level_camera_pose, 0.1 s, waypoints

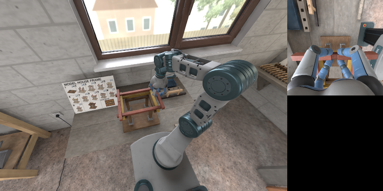R 98 530 444, 0 100 0, -52 0 -85, 25, tips 0 -22 156, 23 0 157, 0 22 157, -23 0 156. Base. Head -14 52. Camera 828, 0 78 62, 100 0 0
R525632361500600500448500415025t500500500i500500500m500500500r500500500 B500500500 E500500

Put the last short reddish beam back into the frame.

R523636360500600500448500415011t500507497i487498494m502486494r510498495
